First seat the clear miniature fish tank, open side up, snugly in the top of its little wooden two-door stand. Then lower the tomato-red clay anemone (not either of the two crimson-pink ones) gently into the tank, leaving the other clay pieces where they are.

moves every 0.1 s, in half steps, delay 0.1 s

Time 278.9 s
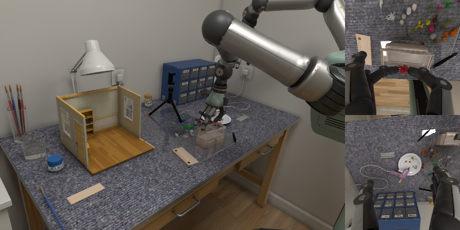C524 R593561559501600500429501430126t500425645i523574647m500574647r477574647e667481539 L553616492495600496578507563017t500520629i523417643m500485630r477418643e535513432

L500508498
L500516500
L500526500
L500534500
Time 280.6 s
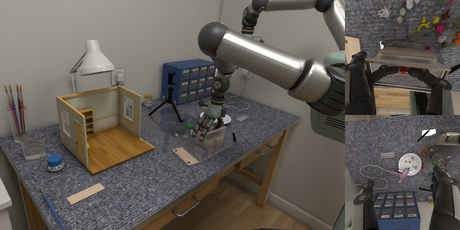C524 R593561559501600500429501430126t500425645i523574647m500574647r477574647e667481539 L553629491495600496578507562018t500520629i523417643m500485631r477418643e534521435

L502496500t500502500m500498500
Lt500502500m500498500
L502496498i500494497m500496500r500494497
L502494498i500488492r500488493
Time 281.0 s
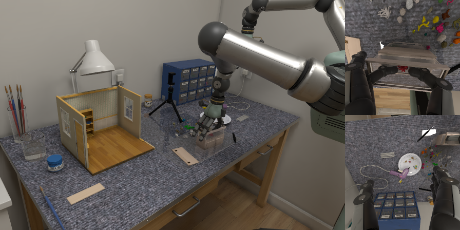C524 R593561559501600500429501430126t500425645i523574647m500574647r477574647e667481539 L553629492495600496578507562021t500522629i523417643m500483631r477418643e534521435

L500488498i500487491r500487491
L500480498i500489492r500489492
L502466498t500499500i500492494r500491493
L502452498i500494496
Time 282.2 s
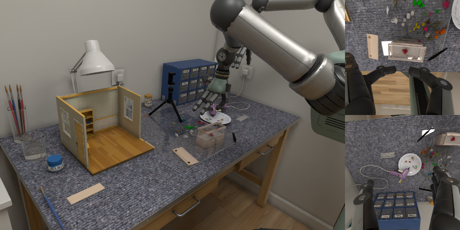C524 R594561559501600500429501430126t500425645i523574647m500574647r477574647e667481539 L553599491495600496578507562023t500521629i523399630m500480631r477397629e540501427

L500498498i500498498
hold
hold
hold
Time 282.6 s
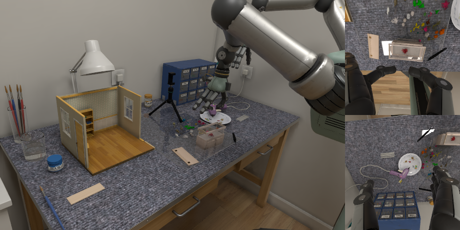C524 R593561559501600500429501430126t500425645i523574647m500574647r477574647e667481539 L553599491495600496578507562023t500521629i523399631m500480631r477397629e540501427

hold
hold
hold
hold
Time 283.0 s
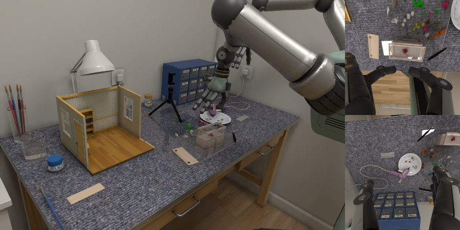C524 R593561559501600500429501430126t500425645i523574647m500574647r477574647e667481539 L553599491495600496578507562023t500521629i523399631m500480631r477397629e540501427

hold
hold
hold
hold
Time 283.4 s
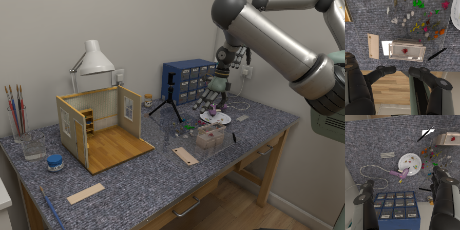C524 R593561559501600500429501430126t500425645i523574647m500574647r477574647e667481539 L553599491495600496578507562023t500521629i523399631m500480631r477397629e540501427

done
